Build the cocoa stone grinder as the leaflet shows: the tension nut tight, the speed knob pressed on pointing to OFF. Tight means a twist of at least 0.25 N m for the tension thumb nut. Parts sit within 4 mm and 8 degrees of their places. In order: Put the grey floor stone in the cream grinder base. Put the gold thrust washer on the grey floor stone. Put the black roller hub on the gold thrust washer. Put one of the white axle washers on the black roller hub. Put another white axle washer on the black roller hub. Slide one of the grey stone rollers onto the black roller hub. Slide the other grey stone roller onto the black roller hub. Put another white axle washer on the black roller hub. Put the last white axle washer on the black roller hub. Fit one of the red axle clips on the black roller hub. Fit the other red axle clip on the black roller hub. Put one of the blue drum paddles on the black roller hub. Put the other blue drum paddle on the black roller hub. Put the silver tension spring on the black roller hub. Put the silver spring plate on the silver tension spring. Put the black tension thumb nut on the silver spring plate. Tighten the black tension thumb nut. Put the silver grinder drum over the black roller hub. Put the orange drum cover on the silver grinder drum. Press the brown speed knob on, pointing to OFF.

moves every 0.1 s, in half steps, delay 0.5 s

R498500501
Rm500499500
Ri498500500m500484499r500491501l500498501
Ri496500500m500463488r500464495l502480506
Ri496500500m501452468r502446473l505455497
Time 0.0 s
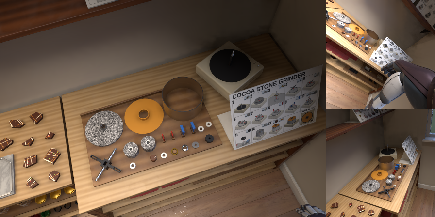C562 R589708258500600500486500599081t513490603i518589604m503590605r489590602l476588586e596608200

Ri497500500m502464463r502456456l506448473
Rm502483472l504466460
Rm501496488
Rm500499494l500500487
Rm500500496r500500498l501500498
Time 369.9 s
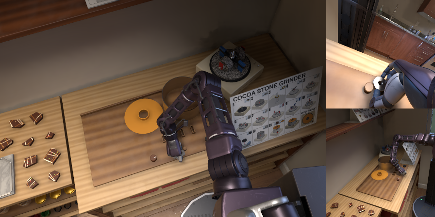C562 R501785340526597499505497400019t515516590i514557591m505537562r492534556l482533550e524692373

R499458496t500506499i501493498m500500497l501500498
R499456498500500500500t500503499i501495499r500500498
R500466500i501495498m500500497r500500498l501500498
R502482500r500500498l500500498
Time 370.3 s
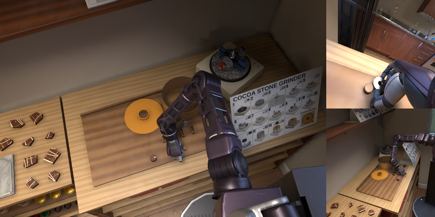C562 R501785340526597498505497400017t514517590i514556591m505537561r492534555l482533549e524692373

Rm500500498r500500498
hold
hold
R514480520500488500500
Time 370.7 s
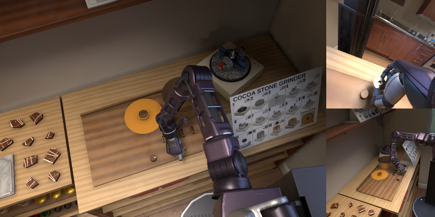C562 R501777339526597498506497400016t515519591i514557592m505537558r492534552l483533547e515679372

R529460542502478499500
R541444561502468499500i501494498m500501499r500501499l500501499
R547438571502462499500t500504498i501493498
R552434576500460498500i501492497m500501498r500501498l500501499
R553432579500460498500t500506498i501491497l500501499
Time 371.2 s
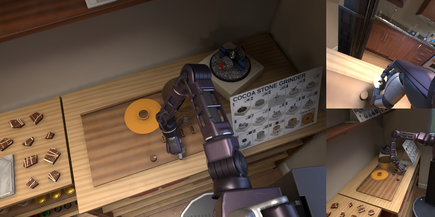C562 R501776340526597498506496400016t515519591i514557592m505537556r492533550l482533546e514676371

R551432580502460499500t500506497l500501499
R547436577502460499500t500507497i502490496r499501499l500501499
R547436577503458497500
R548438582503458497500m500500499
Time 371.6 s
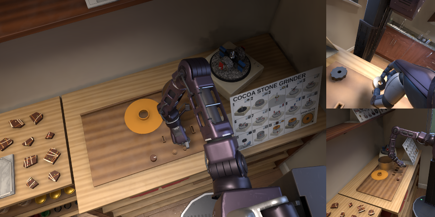C562 R508766352526597504526498403016t515519591i514557592m505537555r492534549l482534545e513664368

R552446582502458499500r500501499l500500499
R556454583502458499500
R556462583503458497500
R554468583503458497500
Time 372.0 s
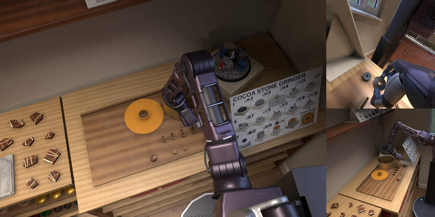C562 R517754366524597511548498412016t515519591i514557592m505538553r492535548l482535544e514651364

R555474581502458499500
R553476581502458499500
R551482580502460499500
R550488582502458499500
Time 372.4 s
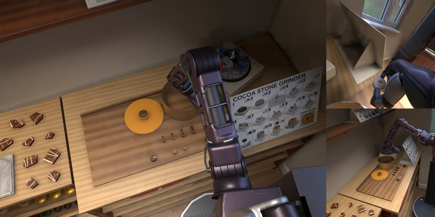C562 R528741385519596519574499432016t515519591i515557592m505538553r491536547l482535543e518644360

R550494582504458499500
R552496584504458499500
R552498584504458499500
R552500584502458499500
